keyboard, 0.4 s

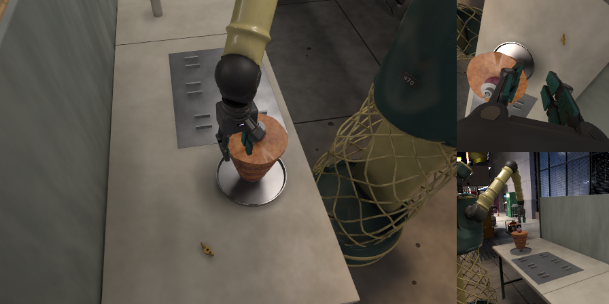R 17 634 463, 0 100 1, -95 0 -32, 46. Base. Camera 966, 0 82 58, 100 0 0

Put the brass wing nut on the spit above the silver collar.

> a37 f38 s75 q12
